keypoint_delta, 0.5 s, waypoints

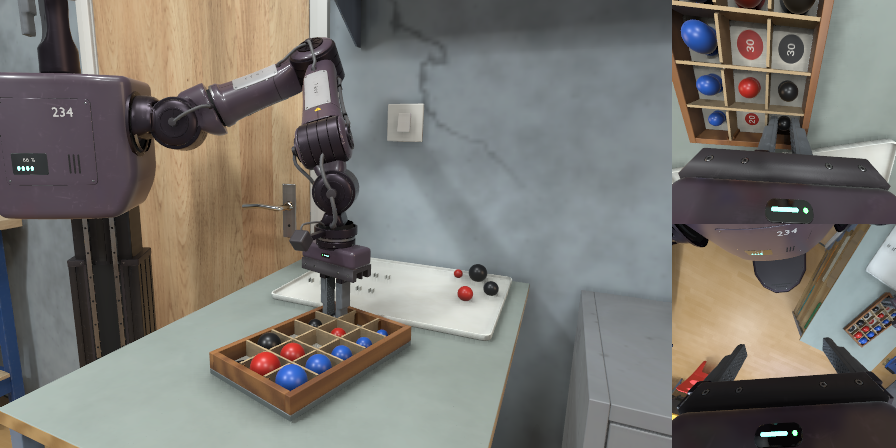R -500 -134 699, 0 100 0, 99 0 10, 110. L 1 308 726, 0 100 0, -75 0 66, 18. Base. Camera 336, 0 21 98, 100 -1 0

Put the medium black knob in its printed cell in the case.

R500500500500500500500500500 L500500500489500510512500490 B500500500
